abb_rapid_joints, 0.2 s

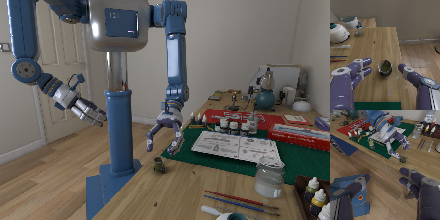R joints 105 18 89 68 -52 -71, 534 -153 902, 11 78 -62, 99 -14 0, 64, tips 0 -41 145, 12 40 146, -12 40 146. L joints 88 -12 72 141 -38 -86, 651 13 809, 57 -52 -63, -73 -67 -10, 58, tips 0 38 146, 12 -37 146, -12 -37 147. Torso joints 844. Camera 1170 -186 1086, -89 37 -26, 38 93 0
T_ROB_R: MoveAbsJ [104.6,17.8,88.7,68.3,-51.7,-71.2], vmax, fine, tool0;
T_ROB_R: g_MoveTo 63.5;
T_ROB_R: Set_thumb [0.0,-40.9,145.4];
T_ROB_R: Set_index [11.5,39.6,146.4];
T_ROB_R: Set_middle [-11.5,39.8,146.5];
T_ROB_L: MoveAbsJ [88.0,-11.5,72.1,140.9,-38.1,-86.3], vmax, fine, tool0;
T_ROB_L: g_MoveTo 57.7;
T_ROB_L: Set_thumb [0.0,38.1,145.7];
T_ROB_L: Set_index [11.5,-36.8,146.5];
T_ROB_L: Set_middle [-11.5,-36.7,146.6];
Set_torso [843.9];

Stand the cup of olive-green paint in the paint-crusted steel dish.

T_ROB_R: MoveAbsJ [104.6,17.8,88.8,68.3,-51.7,-71.3], vmax, fine, tool0;
T_ROB_R: g_MoveTo 64.0;
T_ROB_R: Set_thumb [0.0,-41.2,145.4];
T_ROB_R: Set_index [11.5,39.5,146.4];
T_ROB_R: Set_middle [-11.5,40.2,146.5];
T_ROB_L: MoveAbsJ [95.4,-10.3,82.4,138.6,-41.3,-83.8], vmax, fine, tool0;
T_ROB_L: g_MoveTo 62.6;
T_ROB_L: Set_thumb [0.0,41.1,145.7];
T_ROB_L: Set_index [11.5,-39.7,146.5];
T_ROB_L: Set_middle [-11.5,-39.7,146.6];
